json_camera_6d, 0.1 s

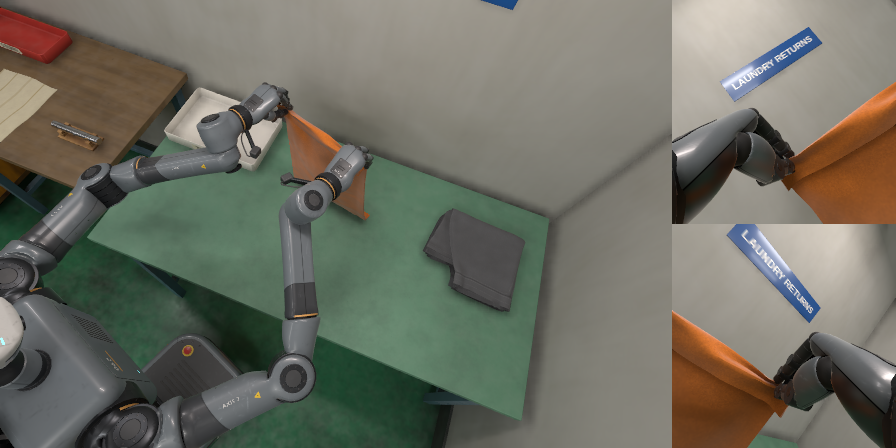R 52 -161 914, 38 -14 91, 52 -79 -34, 0, tips 15 36 124, 24 52 125, 6 52 126, -13 47 121. L -134 -310 976, 38 -14 92, -51 79 33, 0, tips 17 -36 124, 24 -53 126, 6 -52 125, -13 -48 121. Base. Camera 1162, 8 -44 -90
{"right": {"position": [0.052, -0.161, 0.914], "rotation": [-0.767, -0.601, 0.225, 0.517, -0.787, -0.338], "gripper": 0.000, "thumb": [0.015, 0.036, 0.124], "index": [0.024, 0.052, 0.125], "middle": [0.006, 0.052, 0.126], "ring": [-0.013, 0.047, 0.121]}, "left": {"position": [-0.134, -0.310, 0.976], "rotation": [0.773, 0.592, -0.228, -0.510, 0.794, 0.332], "gripper": 0.000, "thumb": [0.017, -0.036, 0.124], "index": [0.024, -0.053, 0.126], "middle": [0.006, -0.052, 0.125], "ring": [-0.013, -0.048, 0.121]}, "base": [0.000, 0.000, 0.000]}

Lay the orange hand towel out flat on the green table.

{"right": {"position": [0.065, -0.183, 0.903], "rotation": [-0.762, -0.604, 0.233, 0.503, -0.779, -0.375], "gripper": 0.000, "thumb": [0.021, 0.065, 0.111], "index": [0.022, 0.031, 0.116], "middle": [0.006, 0.040, 0.120], "ring": [-0.013, 0.048, 0.121]}, "left": {"position": [-0.122, -0.334, 0.966], "rotation": [0.766, 0.599, -0.232, -0.501, 0.784, 0.367], "gripper": 0.000, "thumb": [0.020, -0.066, 0.110], "index": [0.022, -0.032, 0.116], "middle": [0.006, -0.045, 0.120], "ring": [-0.013, -0.049, 0.121]}, "base": [0.000, 0.000, 0.000]}
